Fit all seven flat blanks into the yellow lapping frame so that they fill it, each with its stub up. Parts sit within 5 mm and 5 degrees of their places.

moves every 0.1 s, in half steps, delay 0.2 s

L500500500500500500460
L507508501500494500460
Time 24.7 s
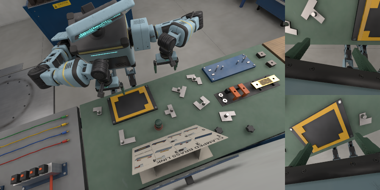C559 R443671352499600500401499489110e368627357 L520677395500600500400500490110e568638454

L517518498500486500460
L524526496500480500500e508636461
L528530496500476500500e499626469
L531534499501474498500e496576502
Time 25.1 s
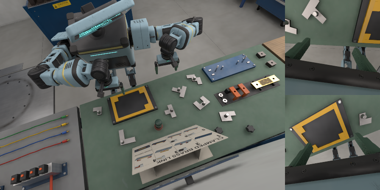C559 R443671352499600500401499489110e368627357 L523679395500600500401500484110e569646452

L530532500501474498460e495534519
L533534500501472498460e496528528
L541540499500468500500e493534535
L545546497500466500500e490536533
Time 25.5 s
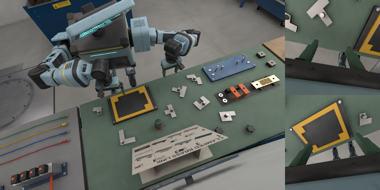C559 R443671352499600500401499489110e368628357 L529686394499600500406500465064e569665450

L545548497501464498500e491530531
L542546497500464497500e493518532
L542544497498464499500e493508532
L542542497500464500500e495502529
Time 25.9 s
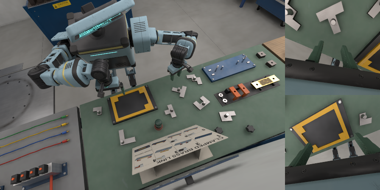C559 R443671352499600500401499489110e368627357 L539696393500600501418500442046e567672457

L538538497501466498500e497498523
L527528498500476497500e498498516
L511510499498490499500
hold
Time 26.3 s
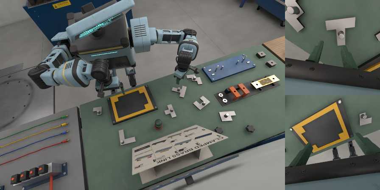C559 R443671352499600500401499489110e368628357 L547705393500600501436500423046e566673463

hold
R470506500500502500500 L525504514500488500500e494506521
R438510498 L554506529500474500500e488510541
R414514497500504500500 L569508538500466500500e486502550
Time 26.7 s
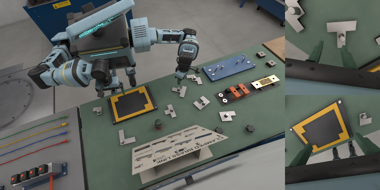C559 R441672352499600500401499490110e365628356 L550706393500600500440500420046e565674466

R401516497500504500500 L577510542501462498500e488490549
R397518496500504500500 L578512543501462498500e489480547
R395518495500504500500 L576514539501462498500e489484540
R397518496502504501500 L563520533500464500500e488498531
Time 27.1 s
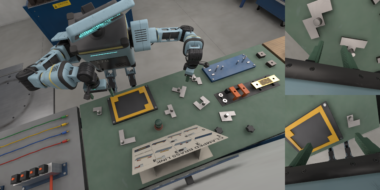C559 R420675351500600499400500493110e345631357 L566708402500600500464500407046e562672477

R397516496502504501500 L548524527500470500500
R395518495502504501500 L526518515501482498500
R397518496500504500500
R395520495500504500500e408520550 L500500500
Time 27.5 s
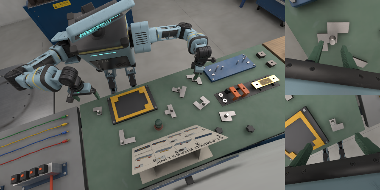C559 R398679350500600500400500496110e323636363 L576712407499600500485500401046e560673482

R395518495500504500500e414518560
R397516496502504501500e419518562
R397516496502504501500
R397518496499504502500
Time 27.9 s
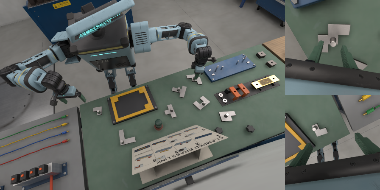C559 R375683350500600500400500499110e304640376 L576712407500600500485500401046e560672482

R395518495499506502500
R395518495
R395518495500504500500
R397518496500504500500
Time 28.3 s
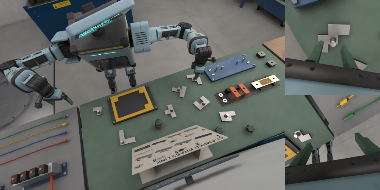C559 R356686349500600500400500502110e293644387 L576712407500600500485500401046e560672482

R400516496499506502500
R417514496
R437512497500504500500
R466506499
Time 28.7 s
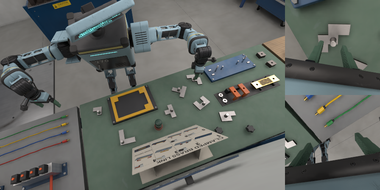C559 R334690349500600500400500505110e284649403 L576712407500600500485500401046e560672482

hold
R500500500
hold
hold
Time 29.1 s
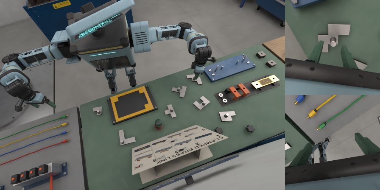C559 R328691349500600500400500506110e282650408 L576712407500600500485500401046e560672482

hold
L500522497
L499542494498500499490
L500548497
L498542499
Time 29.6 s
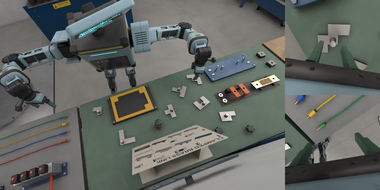C559 R328691349500600500400500506110e282650408 L576713407500600500485500401046e560672482

L500524500
L500508500
hold
L500500500500500500464
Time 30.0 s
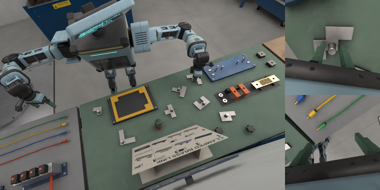C559 R328691349500600500400500506110e282650408 L576722407500600500485500401036e560673482

hold
hold
hold
hold
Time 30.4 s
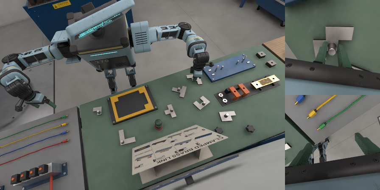C559 R328691349500600500400500506110e282650408 L576722407501600500485500401020e560673482

hold
L501474498
L497444498
L476424489500498500500
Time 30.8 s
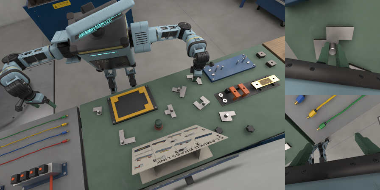C559 R328691349500600500400500506110e282650408 L576720407500600500485500401017e560673482

L449420484500494500500e513476483
L427432477500492500500e516466482
R498500499 L411452472500492500500
L405466469500494500500
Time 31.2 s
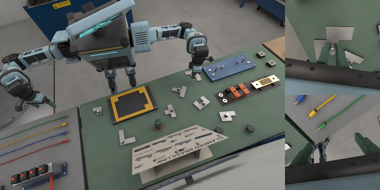C559 R328691349500600500400500506110e282650408 L567705404500600500488500401017e562669479

L402474467500494500500
L399480467499494502500
L399482467499494502500
L400488469500494500500
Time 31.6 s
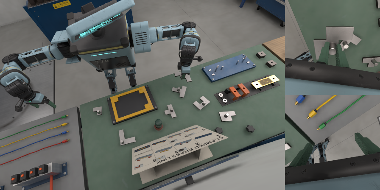C559 R328691348500600500400500506110e282650408 L549700398501600500493500400017e565666473

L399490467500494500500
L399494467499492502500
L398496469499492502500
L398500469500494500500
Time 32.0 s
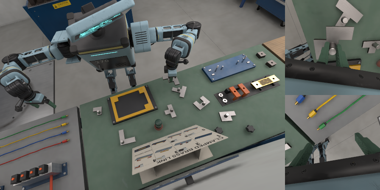C559 R328691348500600500400500506110e282650408 L527698392501600500497500400017e569657458

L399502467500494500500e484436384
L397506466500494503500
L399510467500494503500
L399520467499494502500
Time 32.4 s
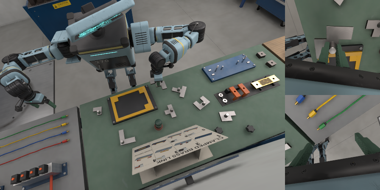C559 R328691348500600500400500506110e282650408 L503699384501600500503500400003e566640429

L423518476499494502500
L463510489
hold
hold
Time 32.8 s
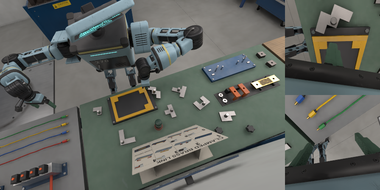C559 R328691348500600500400500506110e282650408 L487701380501600500507500400000e558633411

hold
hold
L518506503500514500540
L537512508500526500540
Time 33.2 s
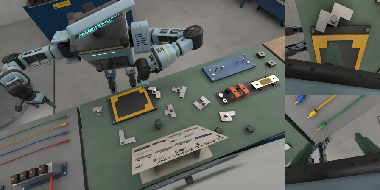C559 R328691348500600500400500506110e282650408 L487702380500600500507500400000e557633410

L546516513500530500540
L546518513500532500528
L540522511501532498500
L532522507501528498500
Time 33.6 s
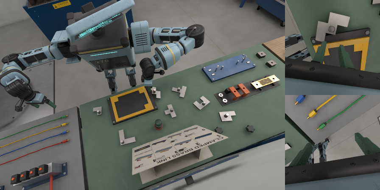C559 R328691348500600500400500506110e282650408 L496705382500600500486500401045e563638420

L518514503500516500500
hold
L500500500
hold
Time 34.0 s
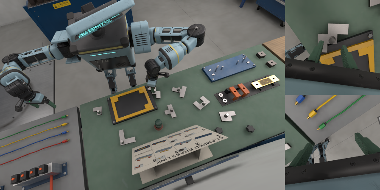C559 R328691348500600500400500506110e282650408 L501708382500600500473500404046e565640424

L502502501500500503500
L506514502495502516500
L510526503490502530500
L508532503488502531500
L502532501490500525490
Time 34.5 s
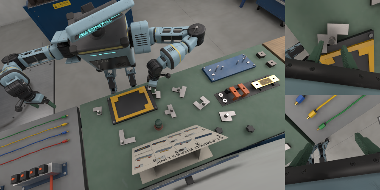C559 R328691348500600500400500506110e282650408 L502711383489599497472493404046e567646433

L494536498495500514500
L491538495499500504460
L494526498500500500464
L498508499500500500500
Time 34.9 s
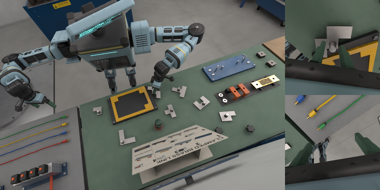C559 R328691348500600500400500506110e282650408 L501717383477597492473486405029e569650440

hold
hold
hold
L500476500
L496450499500498500500
